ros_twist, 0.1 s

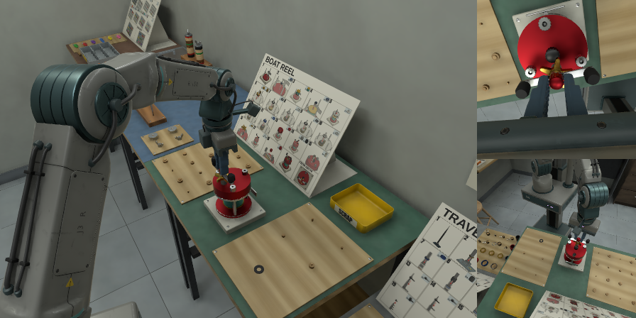R 432 441 162, -1 -1 -100, 7 -100 1, 18. Camera 266 -257 731, 23 76 -61, 94 -33 -5

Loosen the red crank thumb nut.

twist: {linear: {x: 0.000, y: 0.000, z: 0.000}, angular: {x: 0.01, y: 0.01, z: 1.99}}
gripper: {position: 0.000}
